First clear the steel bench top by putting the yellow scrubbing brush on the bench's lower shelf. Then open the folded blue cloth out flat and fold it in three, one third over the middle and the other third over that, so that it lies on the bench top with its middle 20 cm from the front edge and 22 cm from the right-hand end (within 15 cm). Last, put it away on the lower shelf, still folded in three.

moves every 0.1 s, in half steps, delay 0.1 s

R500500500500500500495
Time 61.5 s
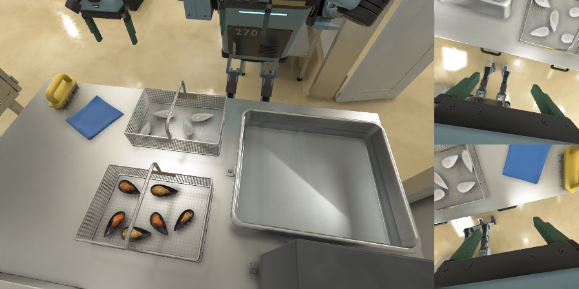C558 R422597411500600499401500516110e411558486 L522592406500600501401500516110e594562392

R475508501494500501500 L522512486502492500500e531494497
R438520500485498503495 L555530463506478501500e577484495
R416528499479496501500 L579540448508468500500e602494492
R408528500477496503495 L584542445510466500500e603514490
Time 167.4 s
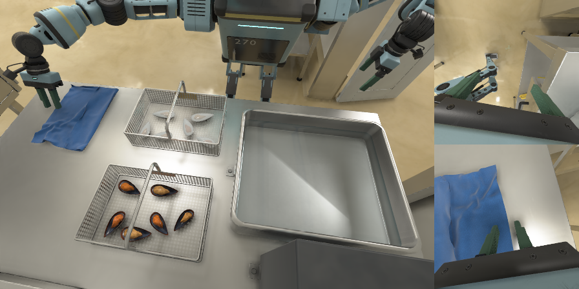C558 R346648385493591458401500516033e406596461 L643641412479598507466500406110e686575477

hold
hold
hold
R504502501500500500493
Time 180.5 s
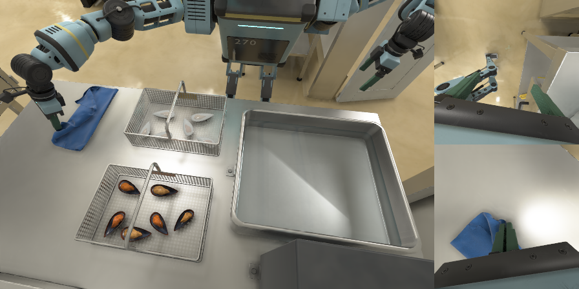C558 R361646361479595478429500570002e420594434 L643641412479598507466500406110e686575477

R525460481498498526500
R532466476511498523500
R539474466517498524500
R541484462518498529500
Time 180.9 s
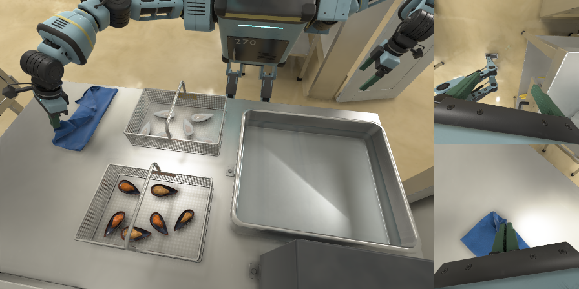C558 R366639357463590478429487569002e419585439 L643641412479598507466500406110e686575477

R543498465518498529500
R543510465519498525500
R541522464514500518500e535530453
R541532464504500511522e519532469
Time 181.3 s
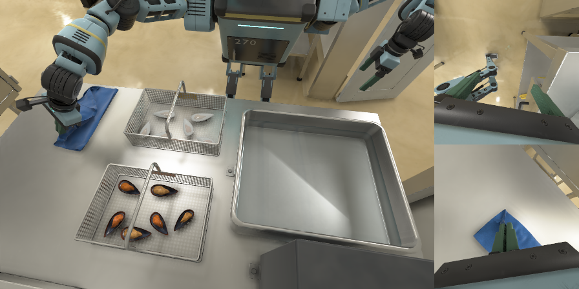C558 R375638349446583489433464565002e428583428 L643641412479598507466500406110e686575477

R528526476499500506500e507526487
R512506490e503508495
Re500500502
hold
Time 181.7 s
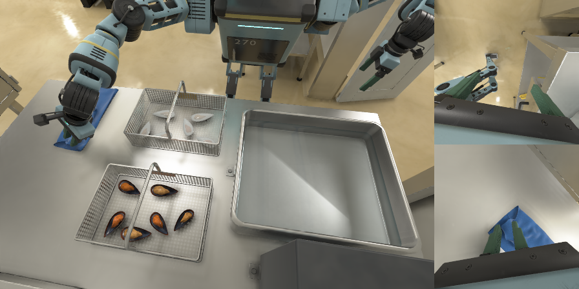C558 R381642344441580491435459565024e431588424 L643641412479598507466500406110e686575477

R499484504
R500454510500500500503
R497444522501494496500
R494456538507486489504
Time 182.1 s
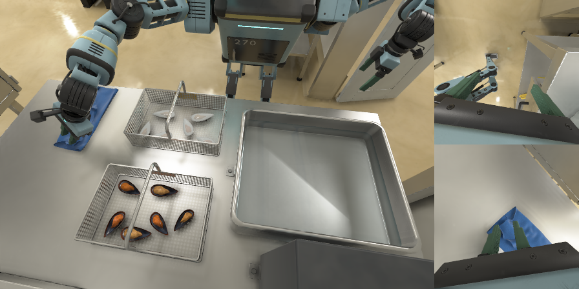C558 R380637345441580491435460565027e430586425 L643641412479598507466500406110e686575477

R490472553510480482500
R486482562511476478504
R485484566512474476500
R487484569514474476503
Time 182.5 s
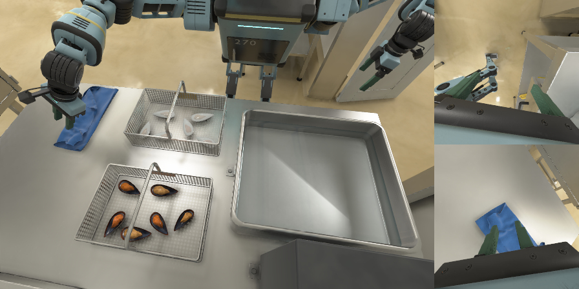C558 R378630356452587488423464552035e422580437 L643641412479597508466500406110e686575477

R487484569514474476500
R487484569514474476504
R484482570513474478500
R484482570513474478504
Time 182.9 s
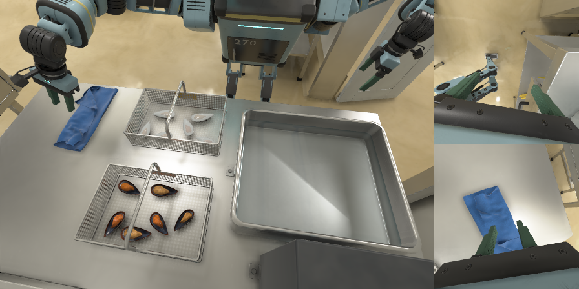C558 R375626372472595489408476530042e413580453 L643641412479597507466500406110e686575477

R486482571514474476500
R487482569514474476504
R484482570514474476500
R486482571513474478500
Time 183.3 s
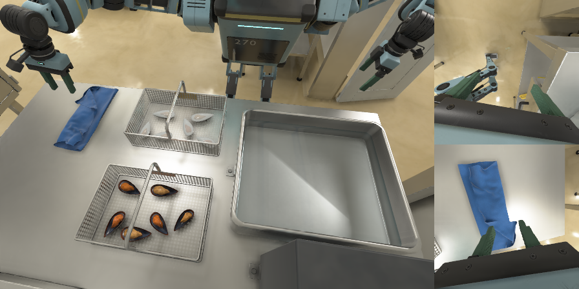C558 R372622387490599495401490509050e410581459 L643641412479597507466500406110e686575477

R490486553510482484500
R495494523
R499500504502498498500
hold
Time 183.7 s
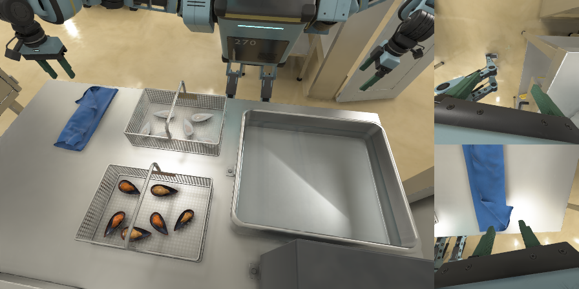C558 R370620396500600499400500498050e409581461 L643641412479598507466500406110e686575477

R500502500500500500493
R496520501
R489548502500498500493
R485566503
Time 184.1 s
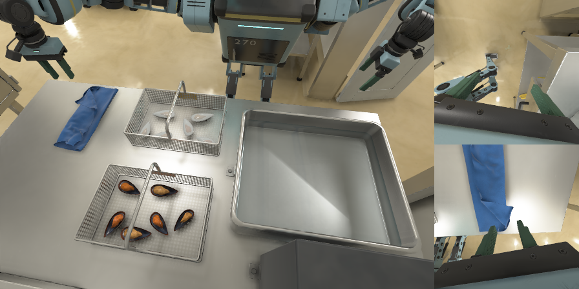C558 R369623396500600499400500497037e409583461 L643641412479598507466500406110e686575477

R485570503500498500493
R485572503500496500500
R485570501
R489560502500498500500
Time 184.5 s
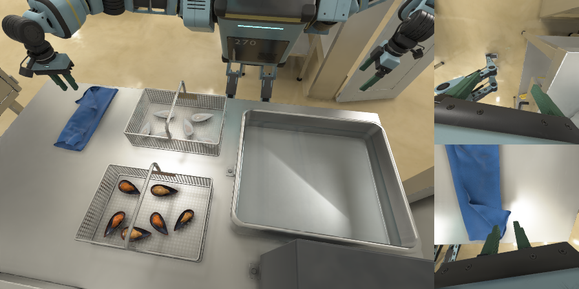C558 R367636397500600500400500495029e407587462 L643641412479598507466500406110e686575477

R494546501
R498534502
R500530500
R500524500
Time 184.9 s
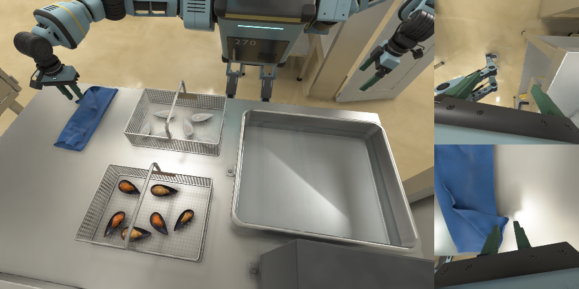C558 R365647397500600500400500494029e406591462 L643641412479598507466500406110e686575477

hold
hold
hold
R502500498500500500495
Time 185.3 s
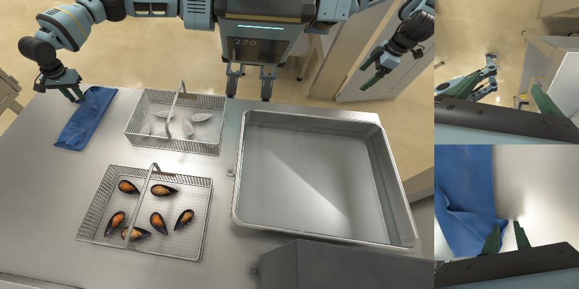C558 R365650397500600500400500494029e406592462 L643641412479598507466500406110e686575477

R506500499500500500490
R506502499
R506502501500500500494
R506500501
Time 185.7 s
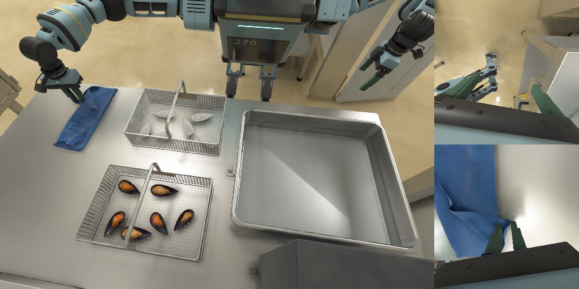C558 R366650397500600500400500494014e406592462 L643641412479598507466500406110e686575477

R506500501500500500493
R506498499500500500493
R506498499
R504498501500500500495
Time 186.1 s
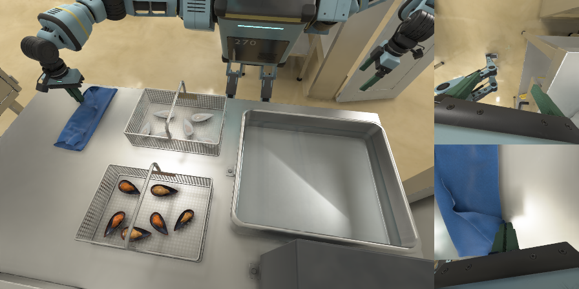C558 R368649397500600500400500494003e406592464 L643641412479598507466500406110e686575477

R502498500
R500488500
R500480500
R500484500
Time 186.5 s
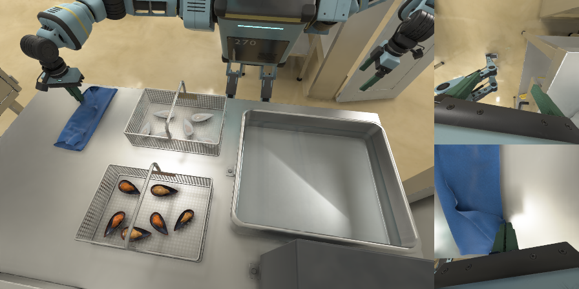C558 R368648397500600500400500494002e406591464 L643641412479598507466500406110e686575477

hold
hold
hold
R514484503494488507500
R525466508491476512500
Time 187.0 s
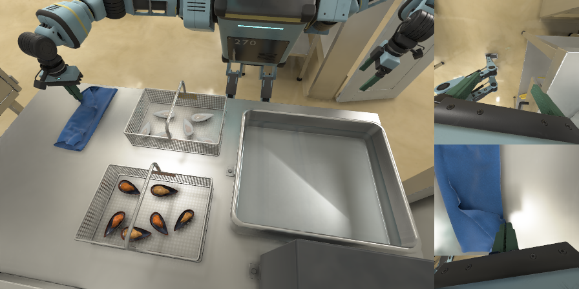C558 R368647397500600500400500494002e406591464 L643641412479598507466500406110e686575477

R530466511488470516500
R530478511490470516500
R532486511490470516500
R532488511492472517500
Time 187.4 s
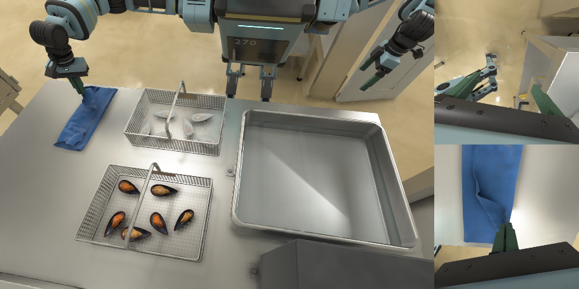C558 R373640399490599491404488475002e403593477 L643641412479597507466500406110e686575477

R534492514492472517500
R533496516492470517500
R533502518494472519500
R533506518496472520500
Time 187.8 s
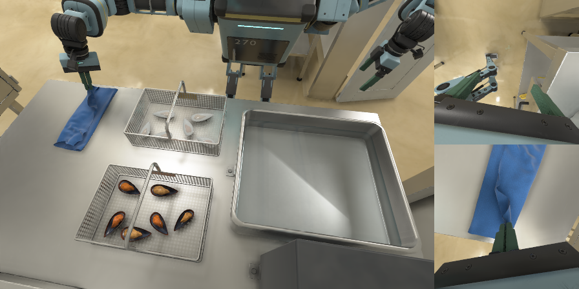C558 R381639403479596481415472455002e402604489 L643641412479598507466500406110e686575477

R533510518495472521500
R535514518496474520500
R538524521497484512500e507536534
R541532519499492506523
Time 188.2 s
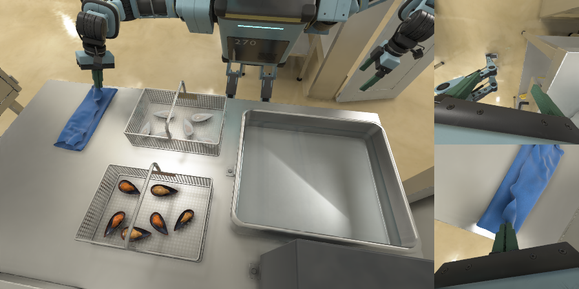C558 R389641407469591472430458441002e403614497 L643641412479598507466500406110e686575477

R528520512
hold
R500498500
R498494500
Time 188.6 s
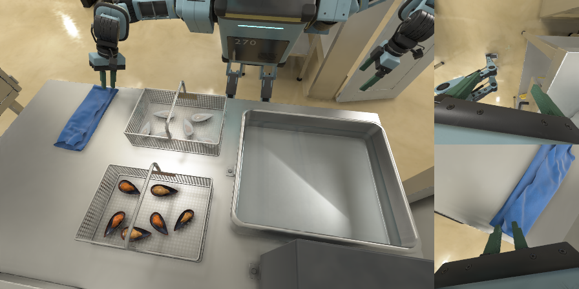C558 R393644409468590471432457440025e404616499 L643641412479598507466500406110e686575477

R500470502
R500446502500502500500
R498450498498512498500
R495468495499522496504
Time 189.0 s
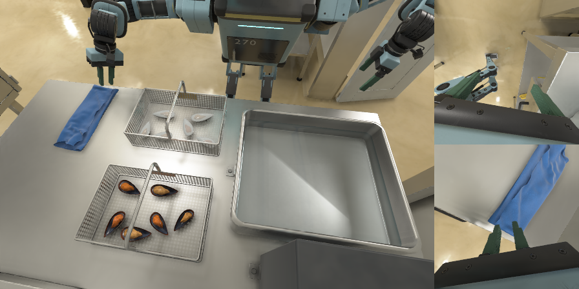C558 R393638409468590471432457441025e403614497 L643641412479598507466500406110e686575477

R495482495497530493500
R497488495495536493505
R497492495495536493500
R497492495498536491500
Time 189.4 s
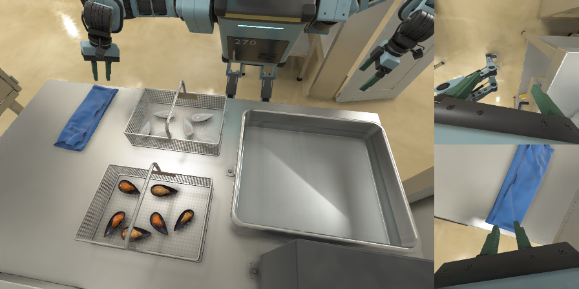C558 R392633408467591476419459457030e402609494 L643641412479598507466500406110e686575477

R495492495498536491500
R495490493495536493504
R497490493495536493500
R497492493495536493500
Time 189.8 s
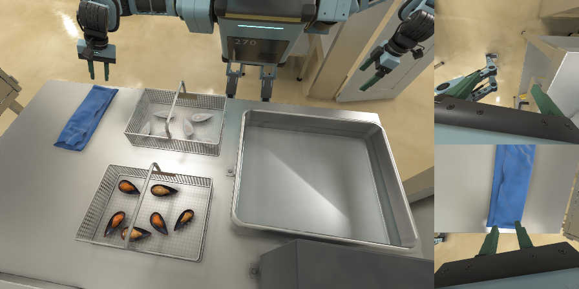C558 R391631407467593483409464481034e402604490 L643641412479598507466500406110e686575477

R498492491495536493500
R496492491495536493504
R496490491497536493500
R495490493497536493500
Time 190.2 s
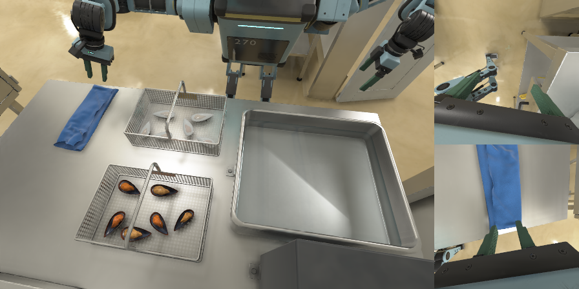C558 R391629405468594489405469511038e402597484 L643641412479598507466500406110e686575477

R497490493495536493500
R498492491495536493504
R498492491495534493500
R498492491495534493500
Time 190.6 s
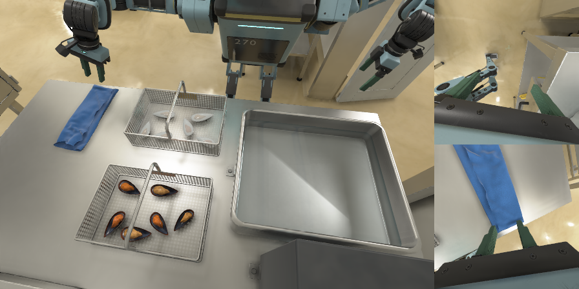C558 R390627403471596495411475537042e403592481 L643641412479598507466500406110e686575477

R498490491495536493500
R498490491496536491504
R496490491495536493500
R496492491495536493500e504488482
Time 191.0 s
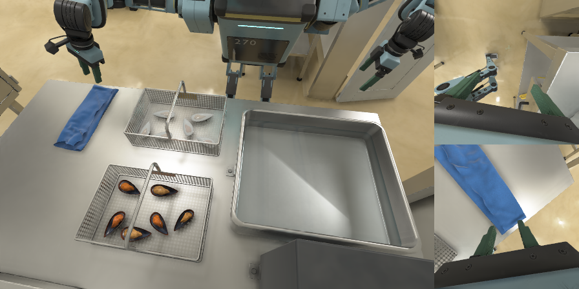C558 R390625401476597498420481558046e404589478 L643641412479598507466500406110e686575477

R498492489495536493500e504490482
R498490489495536493504e504492482
R498490489495536493500
R498492491497536493500
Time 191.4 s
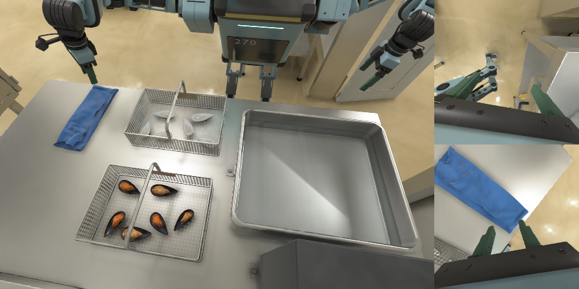C558 R389623399482598501441488580050e405587473 L643641412479598507466500406110e686575477

R498490491497536493500
R498490491495536493504
R498490489495534493500
R498490489495534493500
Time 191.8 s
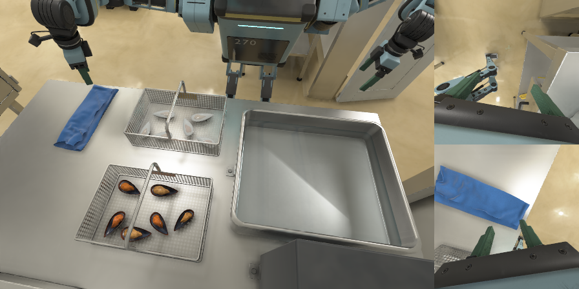C558 R389621397488599503464493593054e406584470 L643641412479598507466500406110e686575477

R498490489495536493500
R498490489495536493504
R498492489495536493500
R498492489495536493500
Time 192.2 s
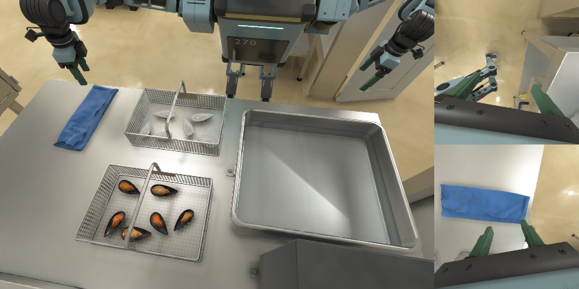C558 R389619395493600502486497599058e407582468 L643641412479598507466500406110e686575477

R498490489495536493500
R498490489495534493500
R499494494497520495500
R498498498
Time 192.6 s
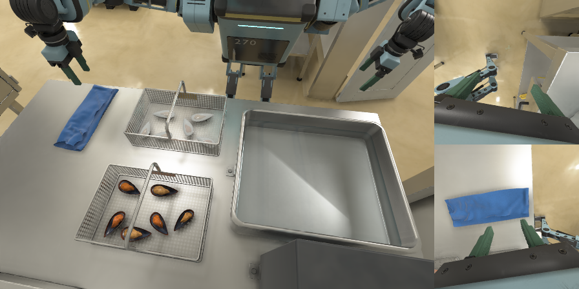C558 R388617393499600500512500599058e408581465 L643641412479598507466500406110e686575477

R500500500500500500500
hold
R500506502
R496536518500502500500
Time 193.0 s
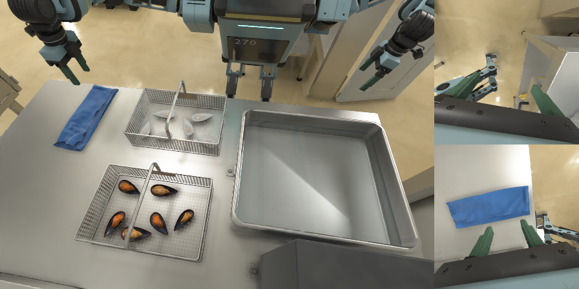C558 R388617392500600499515501599058e408581465 L643641412479598507466500406110e686575477

R494570536500504500500
R492588545500504500500
R492586543
R495574532500502500500
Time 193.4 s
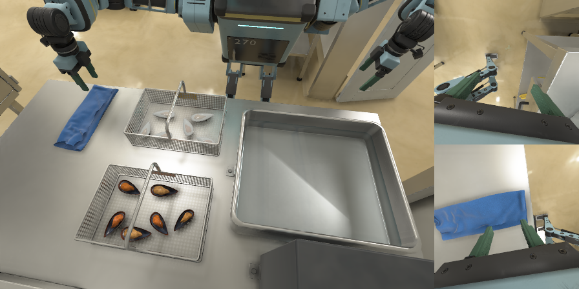C558 R387634401500600500517500599058e404591475 L643641412479598507466500406110e686575477

R498562520
R500550510500502500500
R501542506
R500536502
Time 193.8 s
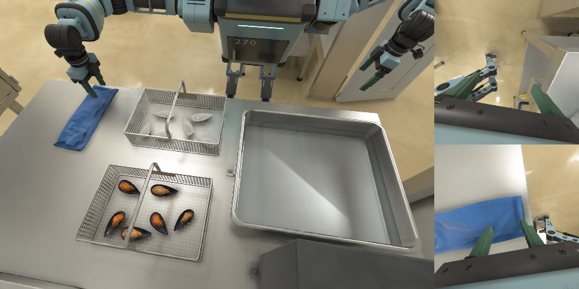C558 R386644403500600500518501598058e403595479 L643641412479598507466500406110e686575477

R500532500
R500520500
R500508500
hold
